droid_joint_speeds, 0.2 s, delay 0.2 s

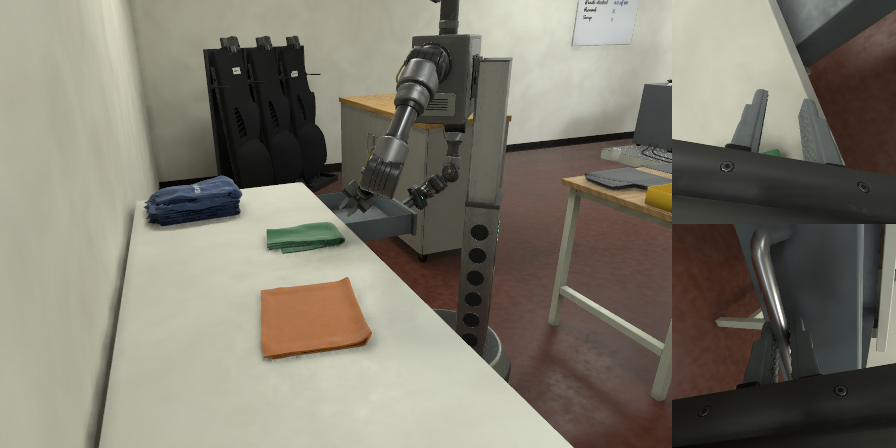R joints 0 46 -91 72 46 18 -44, 266 -292 712, 67 57 -46, 35 31 89, 12. L joints 10 48 -82 122 33 -47 -39, 356 184 858, 64 -31 -71, -74 0 -67, 30. Torso joints 881. Base. Camera -226 1724 1446, 35 -86 -36, -93 -37 -2

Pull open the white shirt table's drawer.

[-0.07, 0.02, 0.02, -0.05, 0.06, 0.08, 0.03, 0.93, -0.02, -0.01, 0.00, 0.01, 0.04, -0.01, -0.05, 0.72, 0.000, 0.001, 0.000, 0.00]
